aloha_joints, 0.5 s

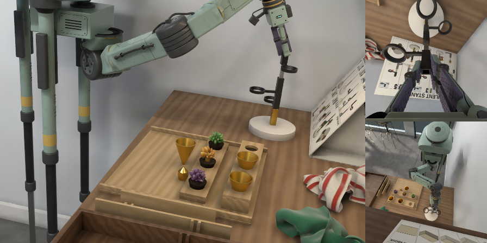R joints 36 113 -65 82 96 -97 37, 808 108 290, 39 11 -91, -26 97 0, 18. Torso joints 620. Base. Camera 771 -1388 619, -17 91 -39, 97 22 9
[0.628, 1.978, -1.137, 1.431, 1.681, -1.694, 0.647, 0.15, 0.620, 0.000, 0.000, 0.000]

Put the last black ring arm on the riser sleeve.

[0.642, 1.942, -1.150, 1.483, 1.658, -1.675, 0.668, 0.08, 0.620, 0.000, 0.000, 0.000]
